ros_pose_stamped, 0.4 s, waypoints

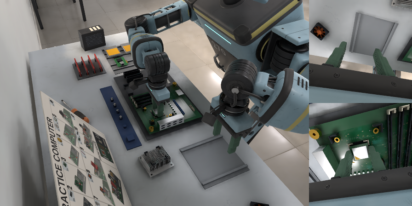R 448 63 46, 0 0 -100, 0 -100 0, 37. L 383 374 172, 0 0 -100, 1 -100 0, 60. Base. Camera 739 734 732, -29 -69 -66, -92 40 -2
right_pose: {position: {x: 0.4475, y: 0.0629, z: 0.0464}, orientation: {x: -1.000, y: -0.001, z: 0.000, w: 0.002}}
right_gripper: {position: 0.0368}
left_pose: {position: {x: 0.3828, y: 0.3742, z: 0.1721}, orientation: {x: 1.000, y: 0.003, z: 0.002, w: 0.001}}
left_gripper: {position: 0.0603}
base: {forward: 0.0000, left: 0.0000, turn_left: 0.000}

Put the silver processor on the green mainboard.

right_pose: {position: {x: 0.4482, y: 0.0619, z: 0.0441}, orientation: {x: -1.000, y: 0.002, z: 0.001, w: -0.002}}
right_gripper: {position: 0.0320}
base: {forward: -0.0001, left: 0.0000, turn_left: 0.000}
